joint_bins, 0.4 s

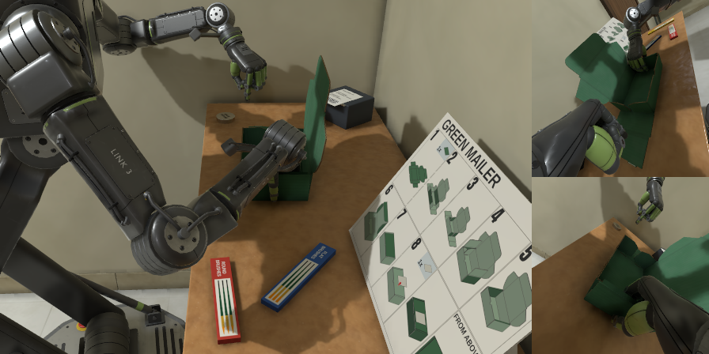R joints 30 31 -43 100 65 -66 -35, 433 -66 820, 2 7 -100, 26 96 7, 9, tips 15 35 125, 21 59 125, 4 57 126, -13 57 123, -28 59 110. L joints 20 55 -16 105 87 -70 -40, 444 266 912, 6 -11 -99, -48 87 -12, 0, tips 21 -44 80, 17 -47 124, 6 -43 75, -10 -40 66, -23 -39 60. Torso joints 442. Base. Camera 188 -946 1422, 21 83 -52, 97 -24 2

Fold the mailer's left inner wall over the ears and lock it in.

127 129 128 130 127 128 129 15 128 126 128 128 123 128 128 130 128 128 129 128 128 129 127 128 128 128 128 128 128 128 0 128 128 128 128 128 128 128 128 128 128 128 128 128 128 128 128 128 128 128
